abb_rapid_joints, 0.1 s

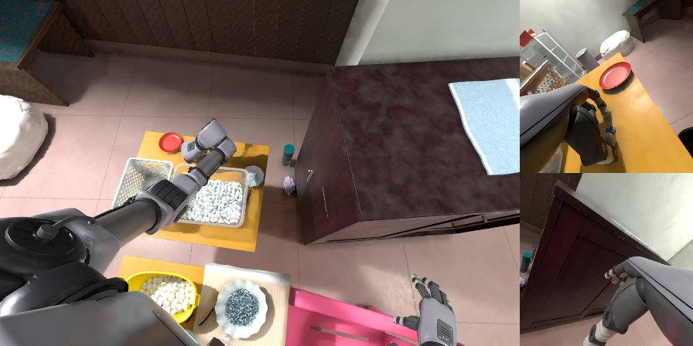R joints -30 25 132 13 -49 15, 373 -315 221, 23 7 -97, 97 9 24, 96, tips 15 -12 123, 26 105 124, 5 106 125, -16 106 122, -40 102 103. L joints 18 14 44 -17 -85 130, 377 507 4, 0 0 -100, 67 -75 0, 16, tips 15 -24 109, 23 -68 110, 5 -43 74, -11 -41 65, -27 -38 59. Torso joints 338. Base. Head 38 69. Camera 204 35 905, 29 22 -93, 62 -79 0
T_ROB_R: MoveAbsJ [-29.7,25.5,131.6,12.9,-48.7,15.1], vmax, fine, tool0;
T_ROB_R: g_MoveTo 96.0;
T_ROB_R: Set_thumb [15.0,-12.0,123.1];
T_ROB_R: Set_index [25.9,105.4,124.4];
T_ROB_R: Set_middle [5.0,106.2,125.3];
T_ROB_R: Set_ring [-16.1,106.2,121.7];
T_ROB_R: Set_little [-39.7,102.0,103.2];
T_ROB_L: MoveAbsJ [18.4,13.8,43.8,-16.8,-85.4,129.5], vmax, fine, tool0;
T_ROB_L: g_MoveTo 16.5;
T_ROB_L: Set_thumb [15.2,-24.4,108.7];
T_ROB_L: Set_index [22.8,-68.5,109.7];
T_ROB_L: Set_middle [5.0,-43.4,74.1];
T_ROB_L: Set_ring [-11.4,-40.6,65.5];
T_ROB_L: Set_little [-27.1,-37.6,59.1];
Set_torso [338.3];
Set_base [0.0,0.0,0.0];
Set_head [38.2,68.7];

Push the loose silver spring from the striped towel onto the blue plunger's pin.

T_ROB_R: MoveAbsJ [-29.7,25.4,131.6,13.0,-48.7,15.1], vmax, fine, tool0;
T_ROB_L: MoveAbsJ [19.1,13.6,42.0,-17.1,-84.3,129.9], vmax, fine, tool0;
T_ROB_L: g_MoveTo 16.4;
T_ROB_L: Set_thumb [15.2,-23.8,109.6];
T_ROB_L: Set_index [23.2,-68.9,109.8];
T_ROB_L: Set_middle [5.0,-43.4,74.0];
T_ROB_L: Set_ring [-11.4,-40.6,65.1];
T_ROB_L: Set_little [-27.2,-37.6,58.8];
